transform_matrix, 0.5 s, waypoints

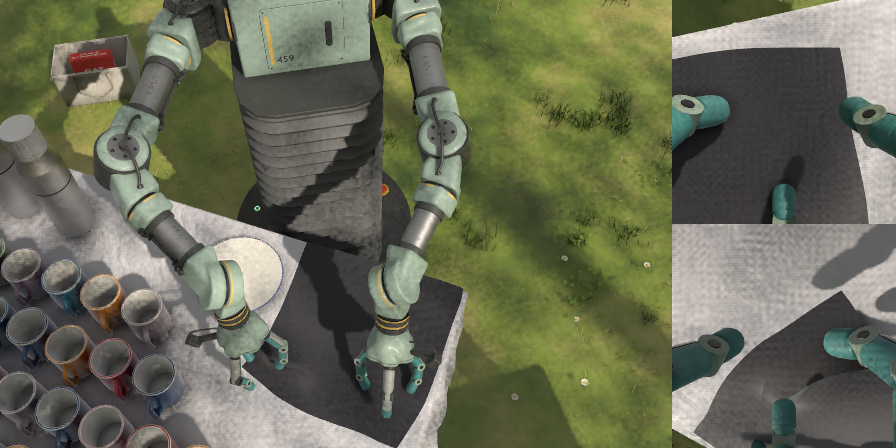R 670 -184 50, 26 13 -96, -84 51 -16, 60, tips 0 -38 147, 33 19 147, -33 19 147. L 752 50 27, 50 -13 -86, 83 -20 52, 80, tips 0 48 147, 42 -24 146, -41 -24 147. Camera 1193 -54 1278, -56 4 -83, 15 99 -5
right matrix: -0.467 -0.844 0.264 0.670 -0.850 0.511 0.129 -0.184 -0.244 -0.164 -0.956 0.050; gripper: 0.060; thumb: 0.000 -0.038 0.147; index: 0.033 0.019 0.147; middle: -0.033 0.019 0.147
left matrix: 0.241 0.832 0.499 0.752 0.970 -0.202 -0.132 0.050 -0.009 0.516 -0.856 0.027; gripper: 0.080; thumb: 0.000 0.048 0.147; index: 0.042 -0.024 0.146; middle: -0.041 -0.024 0.147

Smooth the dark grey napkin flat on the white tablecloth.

right matrix: -0.467 -0.844 0.264 0.678 -0.850 0.511 0.130 -0.186 -0.244 -0.163 -0.956 0.023; index: 0.033 0.019 0.146
left matrix: 0.244 0.832 0.498 0.752 0.970 -0.199 -0.143 0.050 -0.020 0.518 -0.855 0.022; gripper: 0.083; index: 0.043 -0.028 0.147
